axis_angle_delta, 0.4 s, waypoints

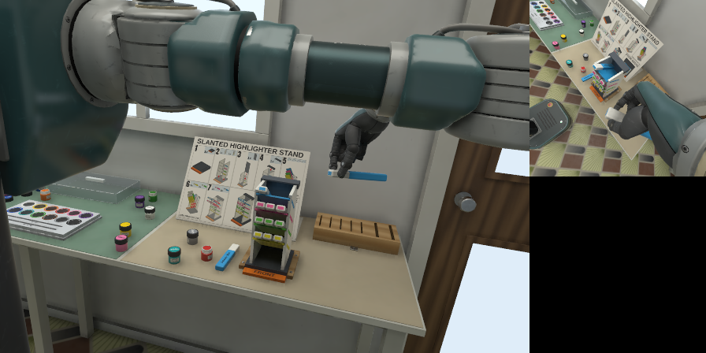R 402 -369 338, -33 15 -93, 86 45 -23, 11, tips 17 28 124, 17 62 126, 7 45 63, -10 43 56, -22 42 51. Base. Camera -306 -369 542, 93 20 -32, 24 -97 8

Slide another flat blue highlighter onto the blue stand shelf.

position: -2.5 6.6 -1.6; rotation: 0.21 -0.01 0.98 29.1; gripper: 0.0; thumb: 0.1 2.0 -0.6; index: 0.2 -2.1 -0.8; middle: 0.0 0.0 0.0; ring: 0.0 0.0 0.0; little: 0.0 0.0 0.0
base: 0.0 0.0 0.0
